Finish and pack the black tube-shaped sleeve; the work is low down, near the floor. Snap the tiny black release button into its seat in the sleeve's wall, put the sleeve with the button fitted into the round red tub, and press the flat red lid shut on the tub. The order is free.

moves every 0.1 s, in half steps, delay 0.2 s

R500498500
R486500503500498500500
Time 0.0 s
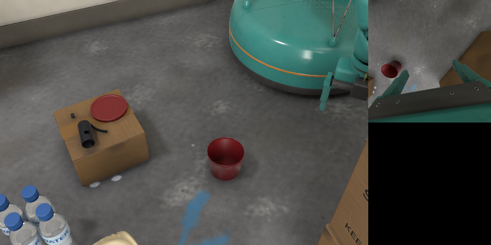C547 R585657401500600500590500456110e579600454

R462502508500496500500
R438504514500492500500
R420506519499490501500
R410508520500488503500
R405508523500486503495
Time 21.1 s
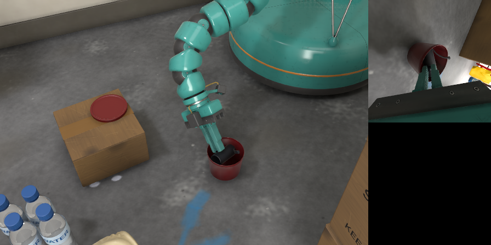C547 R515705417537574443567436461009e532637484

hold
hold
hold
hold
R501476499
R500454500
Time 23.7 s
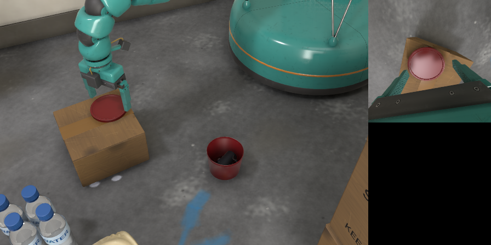C547 R440685447501600499587499450110e483616480

R500506500
hold
hold
hold
R503504500
R503512500
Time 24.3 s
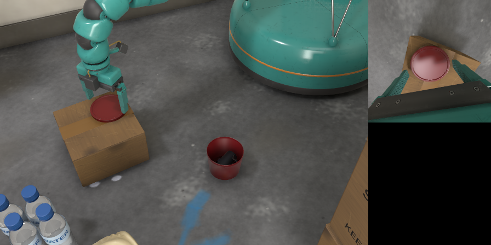C547 R439687447500600500587500450110e483617480

R503514500
R500512500
R500510500
R500506500
hold
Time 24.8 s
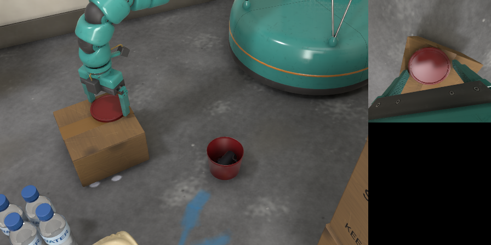C547 R440691447500600500587500450110e482618481

hold
R501498501500500500460
R501498501500500500460
R500498500500500500460
hold
R500498500500500500490
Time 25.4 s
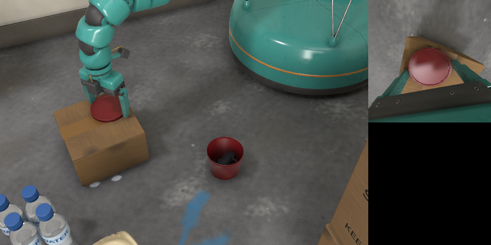C547 R440691447500600500587500450105e482618481

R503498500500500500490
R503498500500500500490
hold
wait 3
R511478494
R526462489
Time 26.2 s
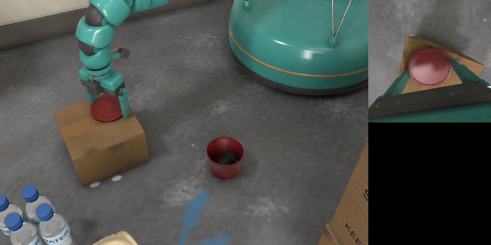C547 R440691447500600500587500450105e482618481

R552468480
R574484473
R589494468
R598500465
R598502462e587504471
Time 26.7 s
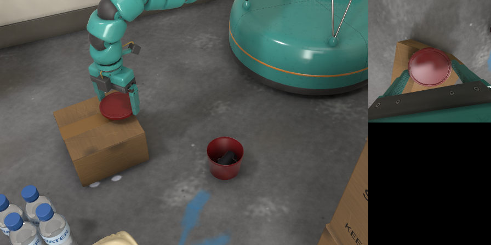C547 R455686441500600499587499450106e499620475

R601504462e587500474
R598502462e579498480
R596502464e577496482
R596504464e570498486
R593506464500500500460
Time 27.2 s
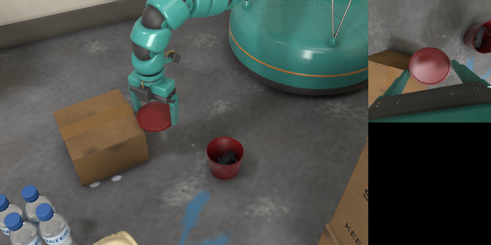C547 R482687431500600500587500450101e522620468

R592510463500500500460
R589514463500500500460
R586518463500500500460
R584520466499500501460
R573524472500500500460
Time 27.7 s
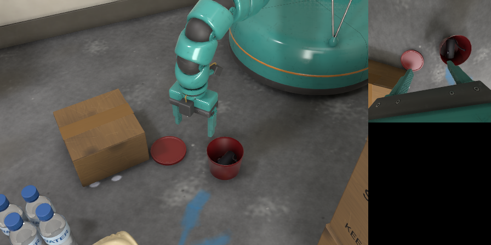C547 R504690422500600500587500450064e537620465

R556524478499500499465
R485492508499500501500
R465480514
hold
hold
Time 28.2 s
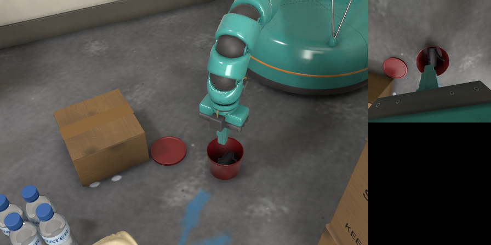C547 R513693418499600500587501450000e541621465

R499498501500500500500
R492498503500504500519
R471500511500514500500
R448502520500526500540
R430506528500536500540
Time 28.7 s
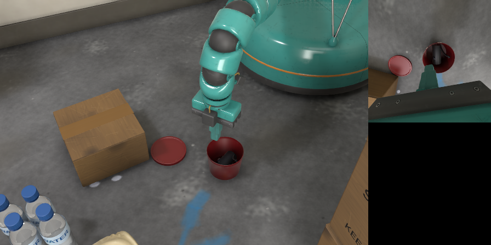C547 R511693419500600500585500448000e540621465

R416508534500544500540
R409508536500548500540
R409516536500548500540
R422538534500542500533
R443558526500530500500
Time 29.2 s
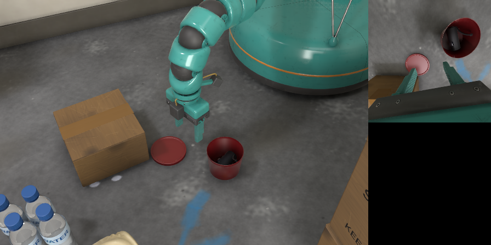C547 R490695427500600500560500420087e524625469

R468568514
R490566505497504500500
R497554500
R500540497
R500526497
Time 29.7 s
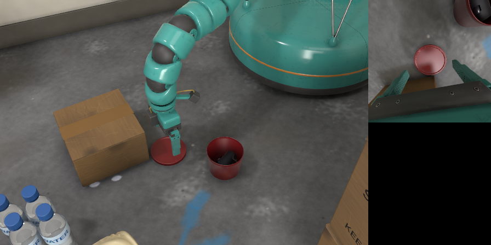C547 R479713432501600501543500410110e512632473

R503514500
R503506500
hold
hold
hold
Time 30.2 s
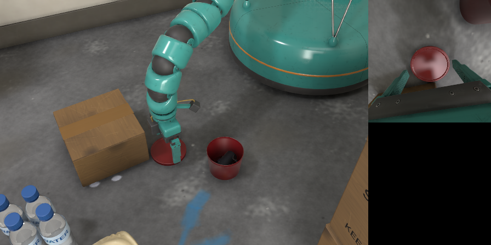C547 R479717432500600500544500410110e510633474

hold
hold
R499498499
hold
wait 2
R501506501
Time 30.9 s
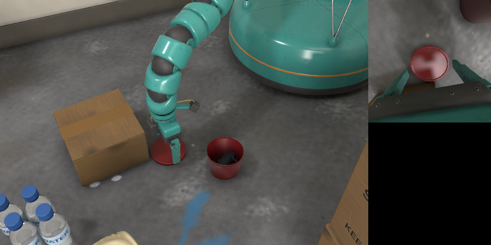C547 R479717431500600500544500410110e509633473

R503514500e484498499
R503514500
R499510501
R500510500
R500508500
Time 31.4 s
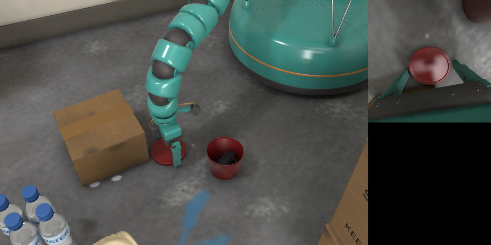C547 R480720431500600500544500410110e507633474

R499502501500500500500
hold
R499496499500500500460
R499496499500500500460
R499496499500500500460
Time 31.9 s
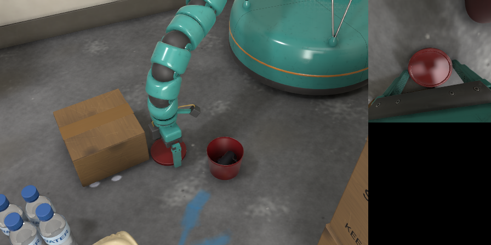C547 R480722432501600500544500410110e506633474

hold
R500498500499500501490
R500498500499500501490
R500498500500500500490
hold
